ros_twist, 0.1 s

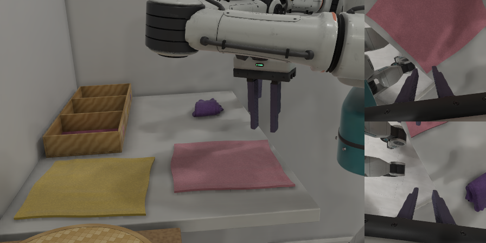R 365 -180 74, 0 9 -100, 100 -6 0, 37. L 309 4 55, 0 -8 -100, 100 -5 0, 37. Base. Camera 41 825 373, 48 -81 -34, -86 -50 -5

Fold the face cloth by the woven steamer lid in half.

right_twist: {linear: {x: 0.005, y: 0.006, z: -0.002}, angular: {x: 0.00, y: 0.00, z: 0.00}}
right_gripper: {position: 0.037}
left_twist: {linear: {x: -0.003, y: 0.005, z: -0.003}, angular: {x: 0.00, y: 0.00, z: 0.00}}
left_gripper: {position: 0.037}
cmd_vel: {linear: {x: -0.027, y: 0.001}, angular: {z: 0.37}}
